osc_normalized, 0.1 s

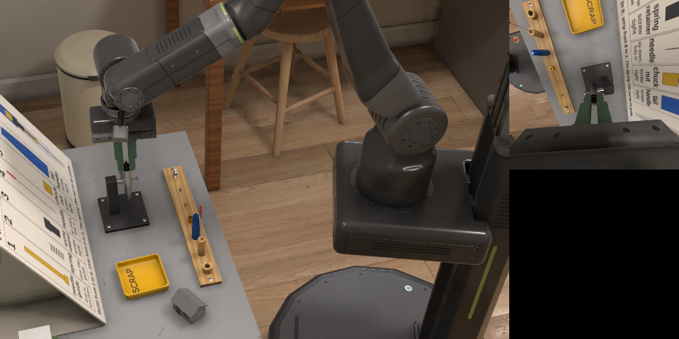R 568 121 930, 0 0 -100, 97 25 0, 9. Camera 308 1238 1991, 2 -73 -69, -100 -7 5

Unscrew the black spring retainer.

[0.000, 0.000, 0.000, 0.003, -0.001, 0.330, 0.99]
